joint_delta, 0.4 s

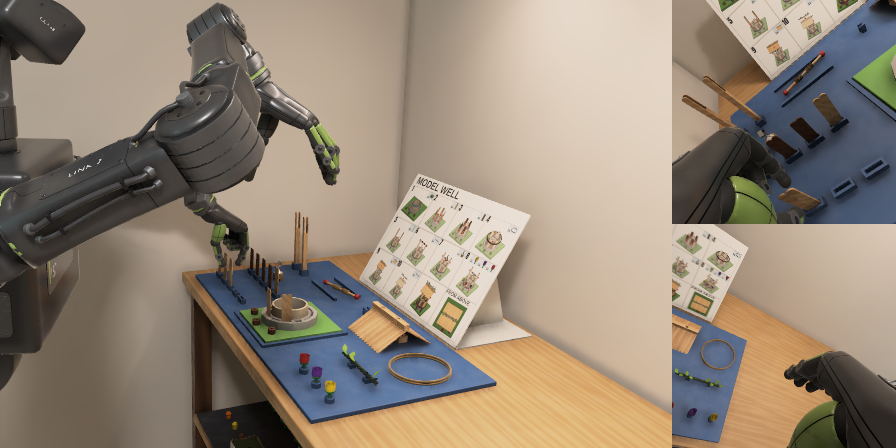R joints 116 15 -72 99 -98 106 -99, 426 9 392, 0 0 -100, 100 0 0, 96, tips 15 -12 123, 21 106 124, 4 106 125, -13 107 122, -28 104 102. L joints 116 112 -120 110 66 -53 21, 348 554 78, 0 0 -100, -96 -28 0, 11, tips 15 -28 124, 15 -65 125, 6 -43 74, -10 -41 66, -21 -39 60. Torso joints 406. Base. Camera 329 -1023 601, 16 95 -26, 99 -15 4

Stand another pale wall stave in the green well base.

Rt500500500 L500500499499499501501492t499495500i500506500m500500500r500500500l500500500 B500500500
